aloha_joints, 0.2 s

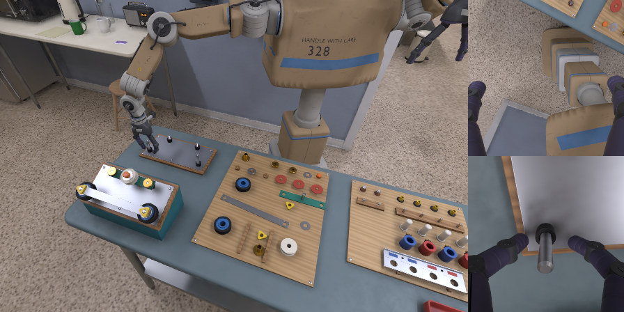R joints 71 91 -130 63 -34 23 19, 106 -719 917, 0 0 -100, 57 82 0, 42, tips 0 -27 146, 0 31 146. L joints 148 27 -102 114 -84 53 -96, 282 200 1341, 0 0 -100, 0 -100 0, 126, tips 0 75 146, 0 -74 147. Torso joints 667. Base. Camera 915 -449 1653, -70 8 -71, 11 99 0
[2.586, 0.477, -1.783, 1.987, -1.472, 0.925, -1.682, 1.00, 0.000, 0.075, 0.146, 0.000, -0.074, 0.147, 1.242, 1.592, -2.264, 1.102, -0.602, 0.397, 0.330, 0.33, 0.000, -0.027, 0.146, 0.000, 0.031, 0.146, 0.667, 0.000, 0.000, 0.000]

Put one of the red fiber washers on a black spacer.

[2.586, 0.478, -1.782, 1.988, -1.472, 0.925, -1.682, 1.00, 0.000, 0.075, 0.146, 0.000, -0.074, 0.147, 1.292, 1.648, -2.174, 1.128, -0.745, 0.354, 0.240, 0.30, 0.000, -0.027, 0.146, 0.000, 0.028, 0.146, 0.667, 0.000, 0.000, 0.000]
